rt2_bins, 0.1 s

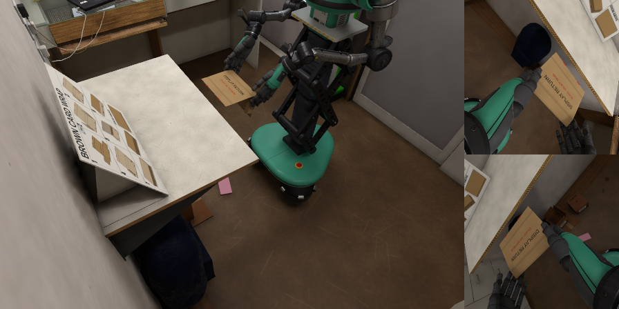R 393 -19 970, 33 87 -36, 60 -49 -64, 30, tips 56 104 74, 27 143 97, 4 153 102, -18 145 98, -40 123 85. L 398 63 966, 33 -87 -37, -60 -50 63, 30, tips 55 -104 74, 26 -144 96, 5 -153 103, -18 -145 98, -40 -123 85. Base. Camera 1004 879 1694, -34 -55 -77, -85 53 -1

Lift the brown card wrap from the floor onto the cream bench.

0 129 130 140 128 122 128 217 128 128 128 128 128 128 128 128 128 128 128 128 128 128 128 129 129 140 128 123 128 215 128 128 128 128 128 128 128 128 128 128 129 129 128 128 128 128 128 128
